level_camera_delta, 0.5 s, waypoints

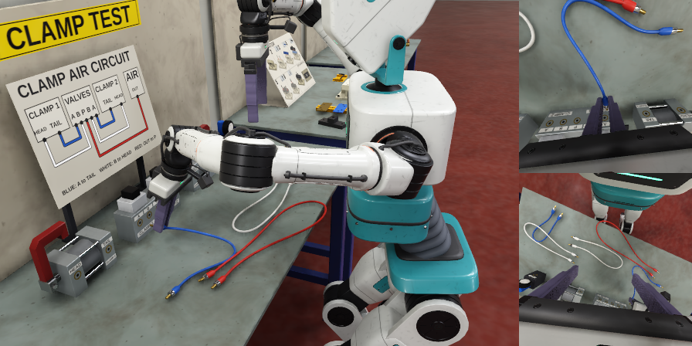R -18 365 1072, 0 100 0, -16 0 -99, 128. L -270 609 925, -34 93 13, -36 0 -93, 13. Base. Camera 677, -2 46 89, 100 4 0

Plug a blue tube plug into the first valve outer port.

R500500500 L483507511500505500487 B500500500
